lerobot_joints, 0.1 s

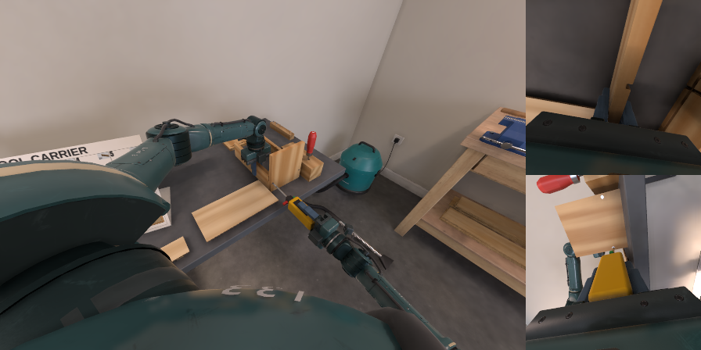R joints 34 10 -70 67 -8 23 -48, 473 151 44, 34 94 1, 2 1 -100, 42. L joints 69 43 -81 53 81 -76 -101, 564 397 27, 0 0 -100, 94 -35 0, 15. Torso joints 435. Base. Head 34 43. Camera 95 44 549, 60 41 -68, 57 -82 0
{"right_j1.pos": 34.0, "right_j2.pos": 10.3, "right_j3.pos": -70.1, "right_j4.pos": 66.6, "right_j5.pos": -8.4, "right_j6.pos": 23.1, "right_j7.pos": -48.0, "right_grip.pos": 38, "left_j1.pos": 68.6, "left_j2.pos": 43.1, "left_j3.pos": -80.6, "left_j4.pos": 52.7, "left_j5.pos": 80.8, "left_j6.pos": -76.3, "left_j7.pos": -101.1, "left_grip.pos": 13, "t1.pos": 435.2, "forward.pos": 0.0, "left.pos": 0.0, "turn_left.pos": 0.0, "pan.pos": 34.4, "tilt.pos": 43.1}

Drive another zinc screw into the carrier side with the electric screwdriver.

{"right_j1.pos": 35.1, "right_j2.pos": 9.4, "right_j3.pos": -71.3, "right_j4.pos": 67.6, "right_j5.pos": -8.2, "right_j6.pos": 19.0, "right_j7.pos": -46.5, "right_grip.pos": 29, "left_j1.pos": 67.2, "left_j2.pos": 42.5, "left_j3.pos": -81.0, "left_j4.pos": 52.4, "left_j5.pos": 80.7, "left_j6.pos": -74.7, "left_j7.pos": -101.0, "left_grip.pos": 1, "t1.pos": 434.3, "forward.pos": 0.1, "left.pos": 0.0, "turn_left.pos": 0.0, "pan.pos": 34.4, "tilt.pos": 43.1}
